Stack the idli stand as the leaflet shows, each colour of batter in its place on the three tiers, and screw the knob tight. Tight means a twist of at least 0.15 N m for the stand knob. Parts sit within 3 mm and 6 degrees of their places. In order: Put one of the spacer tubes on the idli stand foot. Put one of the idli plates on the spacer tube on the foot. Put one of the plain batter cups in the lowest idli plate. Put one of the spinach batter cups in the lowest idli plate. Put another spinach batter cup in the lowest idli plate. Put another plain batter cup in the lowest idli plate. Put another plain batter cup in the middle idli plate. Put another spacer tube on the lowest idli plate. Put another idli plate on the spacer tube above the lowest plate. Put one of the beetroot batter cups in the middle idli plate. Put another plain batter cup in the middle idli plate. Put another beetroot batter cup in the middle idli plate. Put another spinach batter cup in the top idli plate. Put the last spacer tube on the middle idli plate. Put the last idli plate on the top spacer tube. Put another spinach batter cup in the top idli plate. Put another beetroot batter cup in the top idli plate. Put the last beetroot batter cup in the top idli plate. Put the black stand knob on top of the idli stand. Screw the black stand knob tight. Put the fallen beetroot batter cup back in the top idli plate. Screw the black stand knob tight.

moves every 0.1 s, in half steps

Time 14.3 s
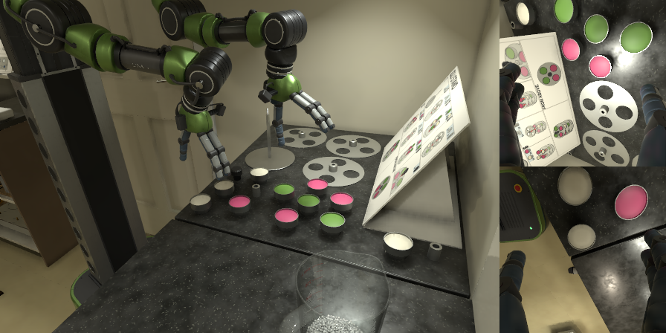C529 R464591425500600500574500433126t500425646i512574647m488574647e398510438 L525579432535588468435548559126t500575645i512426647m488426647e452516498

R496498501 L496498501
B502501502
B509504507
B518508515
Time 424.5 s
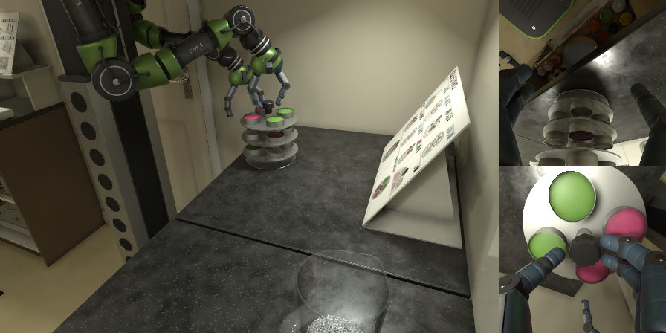C529 R508576488500600500401500488037t500472645i512526646m488526646e414542452 L490596532508597475595500533109t500564646i512438647m488437647e389519564

Rt500504500
Rt500504500i500495500m500495500
Rt500504500i500501500m500496500
Rt500504500i500501500m500496500
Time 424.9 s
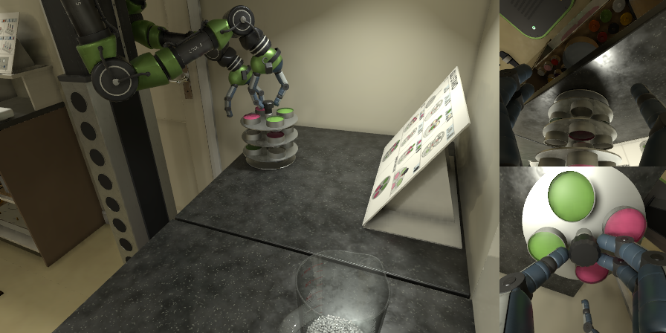C529 R508576488500600500401500488029t500477645i512525647m488522647e414542452 L490596532508597475595500533109t500564646i512438647m488437647e389519564

Rt500504500i500501500m500501500
Rt500501500i500497500m500498500
Rt500506498i500493498m500493498
Rt500510496i500489497m500489496
Rt500508497i500492498m500491497
Rt500508497i500492498
hold
R498500498500508500500
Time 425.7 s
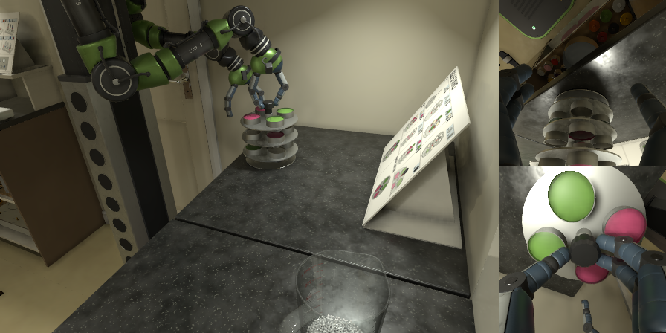C529 R508576488500600500401500488026t500479645i512523646m488521646e414542452 L490596532508597475595500533109t500564646i512438647m488437647e389519564

R498500500500522500500
R498502500500536500500
R498502500500548500500t500509497m500491498
R498502500500554500500t500510497i500492498m500491498
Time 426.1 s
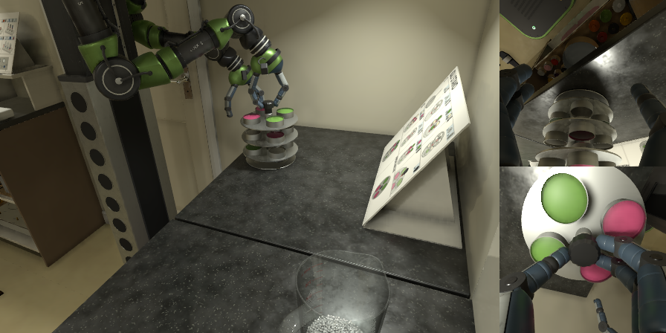C529 R508576488500600500400500508025t500479644i512522646m488520646e415542452 L490596532508597475595500533109t500564646i512438647m488437647e389519564

R498502498500556500500t500512496i500490497m500490497
R498502498500556500500
R498502498500554500500
R498502498500544498500
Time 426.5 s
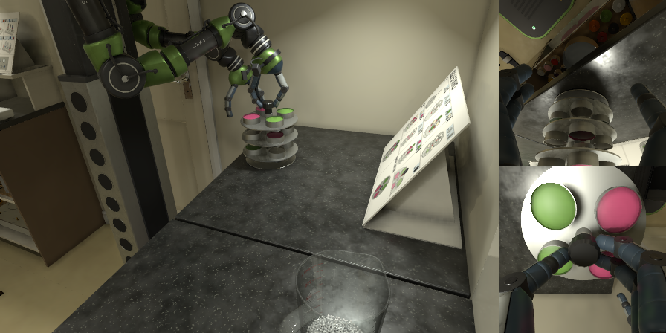C529 R508576488500600500407500537025t500479644i512522646m488519646e418541454 L490596532508597475595500533109t500564646i512438647m488437647e389519564

hold
hold
hold
hold
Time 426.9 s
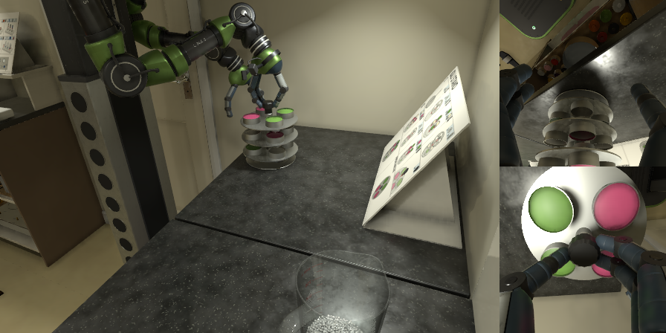C529 R508576488501600500410501545025t500479644i512522646m488519646e419541455 L490596532508597475595500533109t500564646i512438647m488437647e389519564

hold
R496502499500516502500
R495502497500530502500
R495502497500544502500
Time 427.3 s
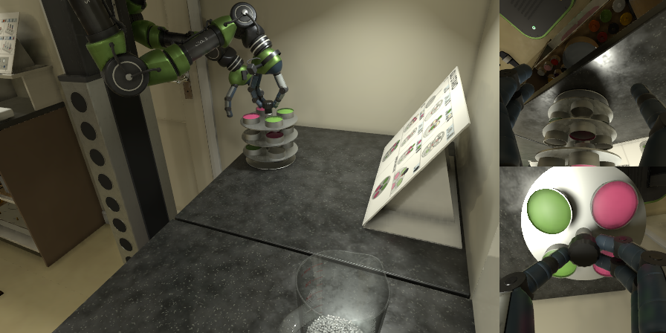C529 R508576488500600500415500553025t500479644i512522646m488519646e419541456 L490596532508597475595500533109t500564646i512438647m488437647e389519564

R495500497500552500500
R495500497500556500500
R496502499500556500500
R496502499500554500500
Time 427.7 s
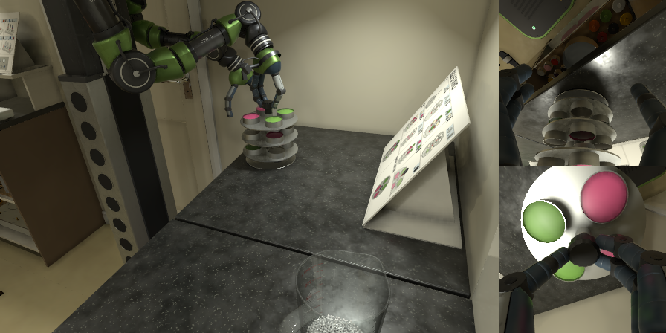C529 R508576488501600500434500575025t500479644i512522646m488519646e423540458 L490596532508597475595500533109t500564646i512438647m488437647e389519564

R496502499500548500500
R494500497500534502500
Rm500495498
hold
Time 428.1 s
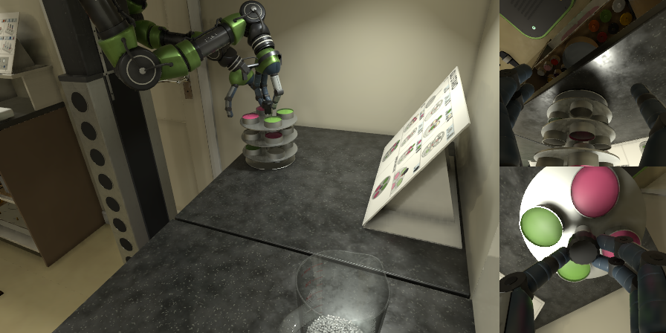C529 R509576488501600500448500586023t500479644i512523646m488516645e426539460 L490596532508597475595501533109t500564646i512438647m488437647e389519564

R494500497500504500500
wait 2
Rt500506499i500494499m500498500
Rt500499500i500499500m500499500
Rt500498500i500501500m500502500
Rt500498500i500503500m500503500
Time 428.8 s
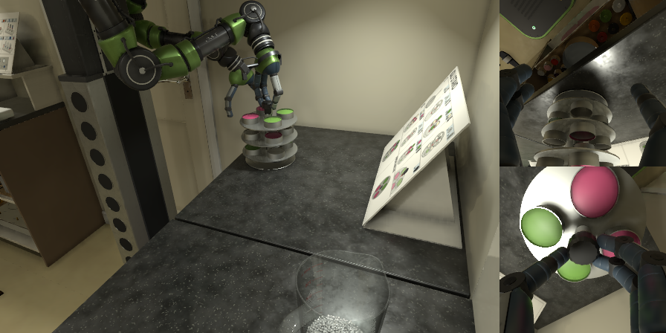C529 R508576487501600500449500586027t500477645i512524646m488517645e426539460 L490596532508597475595500533109t500564646i512438647m488437647e389519564

Rt500497500i500504500m500504500
Rt500492500i500508500m500511500
Rt500489500i500507500m500515501
R498500500t500492500m500512501
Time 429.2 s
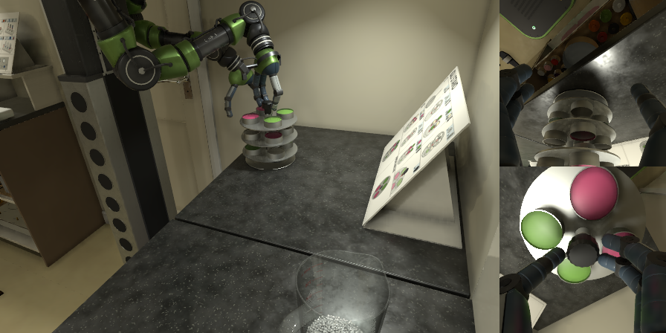C529 R508577487501600500450500586042t500470645i512530647m488527646e426539460 L490596532508597475595500533109t500564646i512438647m488437647e389519564

Rm500506501
hold
Rt500500501i500501500
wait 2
R497498496500494500500t500502500i500499500m500499500
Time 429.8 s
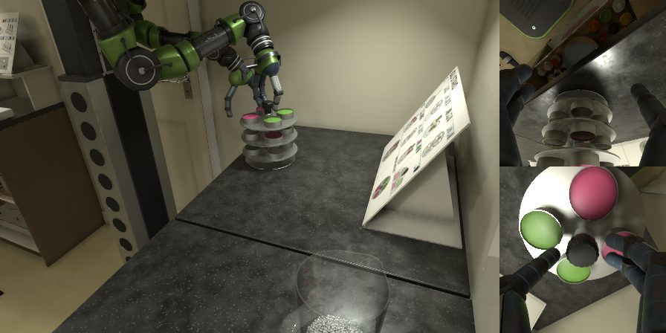C529 R508577487501600500450500586050t500466646i512533647m488533647e426539460 L490596532508597475595500533109t500564646i512438647m488437647e389519564

R497496494500488500500t500507498i500494499m500495499
R497496492500486500500t500502500i500499500m500499500
R497498496500488500500t500507498i500494499m500494499
R495500497500492500500t500501501i500498501m500498501
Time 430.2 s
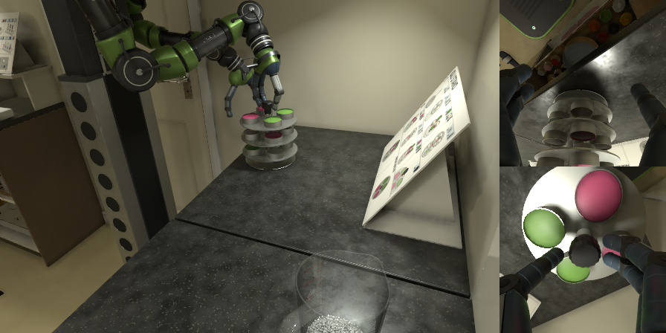C529 R508576487500600500444500583040t500472644i512529646m488529646e425539459 L490596532508597475595500533109t500564646i512438647m488437647e389519564

R498500498t500505499i500496499m500496499
Rt500499501i500501501m500501501
Rt500503500i500497500m500496500
Rt500503501i500496501
R498498500m500495500
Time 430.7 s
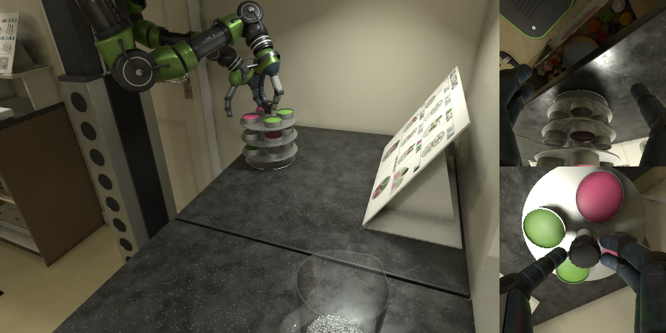C529 R508576487500600500443500582034t500474645i512526647m488526647e424539459 L490596532508597475595500533109t500564646i512438647m488437647e389519564

Rt500504500i500495500m500495500
Rt500505500i500494500m500495500
Rt500505500i500499500m500495500
Rt500501500i500498500m500499500
R500500498t500507497i500493497m500495498
Rt500514494i500487495m500490496
